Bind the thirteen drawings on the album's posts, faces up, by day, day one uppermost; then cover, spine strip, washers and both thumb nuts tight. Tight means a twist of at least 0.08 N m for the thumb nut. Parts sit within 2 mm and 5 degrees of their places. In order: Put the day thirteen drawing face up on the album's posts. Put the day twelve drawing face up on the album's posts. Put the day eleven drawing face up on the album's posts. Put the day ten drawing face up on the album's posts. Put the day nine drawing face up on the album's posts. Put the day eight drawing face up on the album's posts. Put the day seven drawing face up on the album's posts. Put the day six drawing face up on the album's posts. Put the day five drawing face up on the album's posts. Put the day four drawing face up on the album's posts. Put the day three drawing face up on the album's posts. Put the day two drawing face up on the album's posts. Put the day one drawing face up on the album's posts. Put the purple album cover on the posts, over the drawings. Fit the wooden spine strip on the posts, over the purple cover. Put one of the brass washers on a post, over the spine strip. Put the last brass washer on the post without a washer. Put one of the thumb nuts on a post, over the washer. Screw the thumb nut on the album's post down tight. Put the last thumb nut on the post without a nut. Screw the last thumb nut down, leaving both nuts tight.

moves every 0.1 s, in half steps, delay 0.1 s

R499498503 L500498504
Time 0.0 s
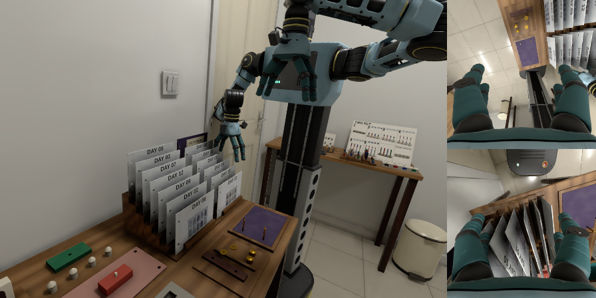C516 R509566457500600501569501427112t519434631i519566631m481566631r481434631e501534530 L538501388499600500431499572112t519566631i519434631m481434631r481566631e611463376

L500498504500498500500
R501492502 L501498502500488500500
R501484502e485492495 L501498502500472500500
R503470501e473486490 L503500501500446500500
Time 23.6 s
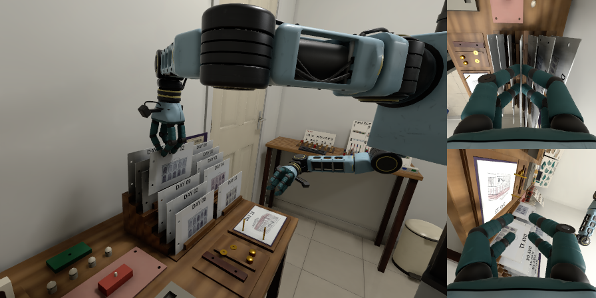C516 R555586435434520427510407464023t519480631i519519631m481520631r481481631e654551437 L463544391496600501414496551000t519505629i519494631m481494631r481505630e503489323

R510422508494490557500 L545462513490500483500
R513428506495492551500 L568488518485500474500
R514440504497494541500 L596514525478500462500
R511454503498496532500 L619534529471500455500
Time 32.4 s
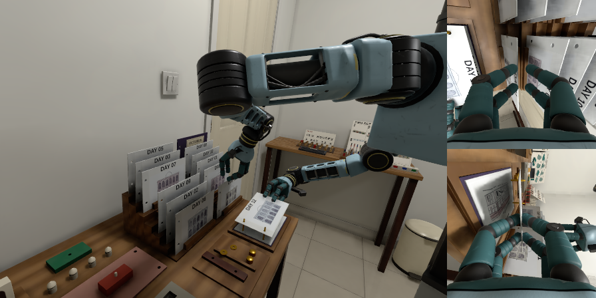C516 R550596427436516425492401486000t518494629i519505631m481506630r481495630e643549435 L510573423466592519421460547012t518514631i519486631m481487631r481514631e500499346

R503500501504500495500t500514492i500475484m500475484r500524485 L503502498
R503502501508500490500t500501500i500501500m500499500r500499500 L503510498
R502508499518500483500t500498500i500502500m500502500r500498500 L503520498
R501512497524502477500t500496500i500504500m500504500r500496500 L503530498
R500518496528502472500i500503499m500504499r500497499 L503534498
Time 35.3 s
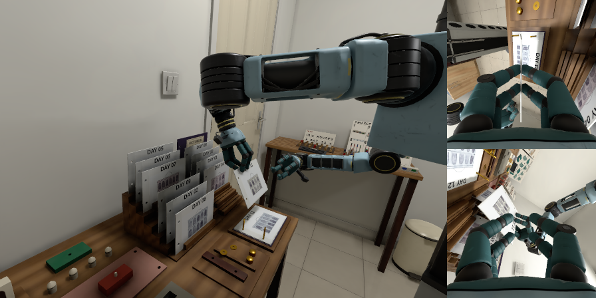C516 R557569437437493423547417469024t518480631i519520631m481520631r481480631e652551436 L521563414546584472427554543000t518505629i519494630m481494630r481505630e500499355

L532486472473500453500
L525490479479500464500
L519494484485500474500
hold
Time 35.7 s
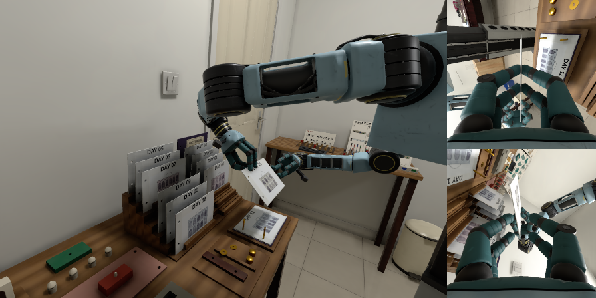C516 R557568437437492423548418470024t518480631i519520631m481520631r481480631e652551436 L526560409566564460445577532000t518505629i519494630m481494630r481505630e502503358

hold
hold
L504498500
hold
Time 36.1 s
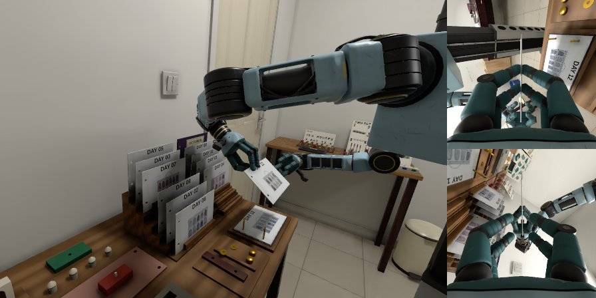C516 R557568437437492423548418470024t518480631i519520631m481520631r481480631e652551436 L527559408570558458450582529000t518505629i519494630m481494630r481505630e502504359

Lt500474482m500540463
R501498497
R498498492
R490498483
R481496472
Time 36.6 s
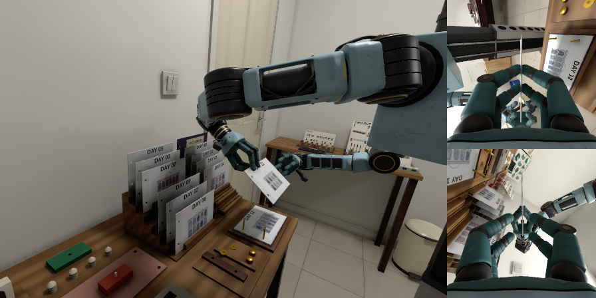C516 R557568436437492423548418470024t518480631i519520631m481520631r481480631e652551436 L527559408570558458450582529000t518505629i519494630m481494630r481505630e502504359

R472492461
R467490457e484502489
R469492456e485502490
R478494467
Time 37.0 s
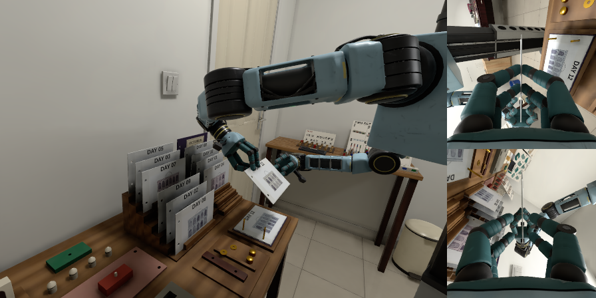C516 R553567431437491423548418470024t518480631i519520631m481520631r481480631e650551434 L527559408570558458450582529000t518505629i519494630m481494630r481505630e502504359

R488494479t500505500i500496500m500495500r500506500
hold
Rt500505500i500496500m500495500
Rt500505500i500496500m500495500r500506500
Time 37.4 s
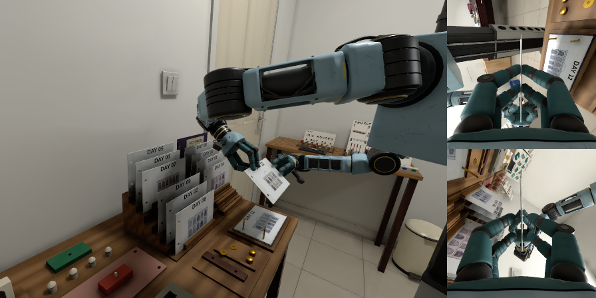C516 R550567427437492423548418470017t518484631i519517631m481517631r481484631e649552433 L527559408570558458450582529000t518505629i519494630m481494630r481505630e502504359

Rt500505500i500496500m500495500r500506500
Rt500505500i500496500m500495500r500506500
Rt500505500i500496500m500495500r500506500
Rt500505500i500496500m500495500r500506500
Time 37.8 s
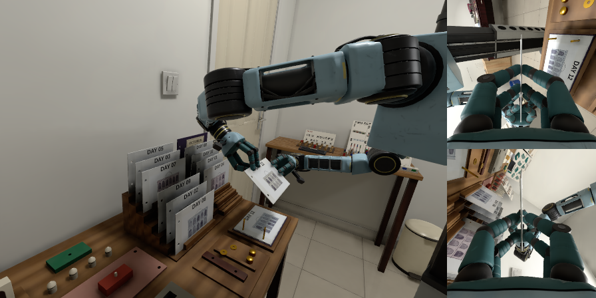C516 R550567427437492423548418470007t518490631i519513631m481511631r481490631e649552433 L527559408570558458450582529000t518505629i519494630m481494630r481505630e502504359

Rt500505500i500496500m500495500
Ri500496500m500495500
Rt500500499i500496500m500500499r500501499
Rt500507497i500492496m500490495r500511495
Rt500519489i500475485m500472483r500529482 L502498499t500480488i500533475m500534474r500468475
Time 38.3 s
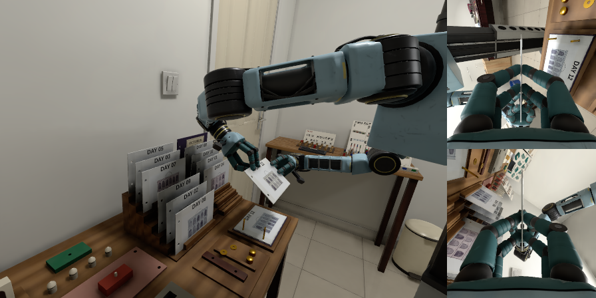C516 R550567427437492423548418470000t518493632i519509631m481509632r481493632e649552433 L527559408570558458450582529000t518505629i519494630m481494630r481505630e502504359

Rt500529480i500462469m500459467r500541466 L495492503t500493496i500513493m500513493r500488493
Rt500530477i500459464m500457461r500543460 L488486507t500501500i500499500m500499500r500501500
R503502498t500529478 L479480512502500503500t500503500i500497500m500497500r500503500
L474474515504500507500t500504500i500495500m500495500r500504500
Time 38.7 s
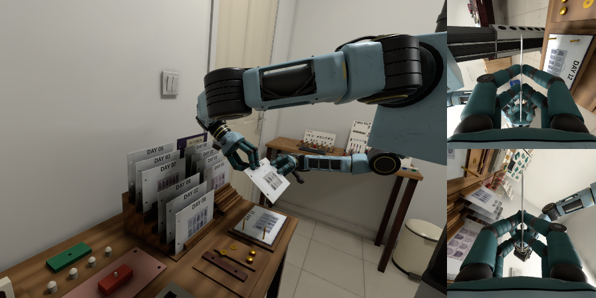C516 R550566427437491423548418470000t518496630i519507630m481507631r481496631e649552433 L527559409570558458450582529000t518506630i519493630m481493630r481507630e502504360

R506510499499500494500t500528479 L478474513510500517500t500511500i500489500m500489500r500512500
R505516501496500489500 L487478505516500528500t500511501
R506526503492500479500 L497482499525500543500t500508501r500508500
R506534503491502473500 L503486494533500555500
